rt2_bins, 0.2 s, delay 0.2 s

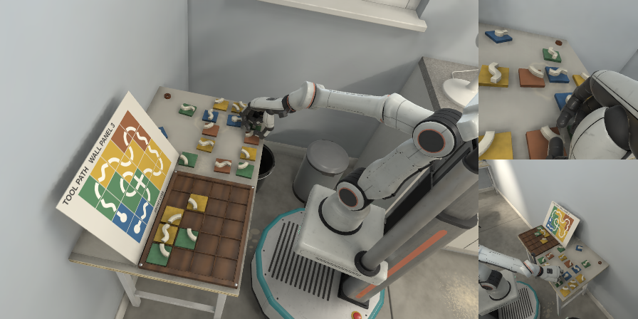R 489 -125 22, 15 22 -97, 92 -38 6, 6, tips 25 47 154, 25 87 156, 9 62 105, -14 57 94, -30 55 84. Base. Camera 312 756 930, 14 -62 -77, -93 -35 11

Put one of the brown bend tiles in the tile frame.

0 128 128 125 128 128 128 252 128 132 128 128 125 128 128 128 128 128 128 128 128 128 128 128 128 128
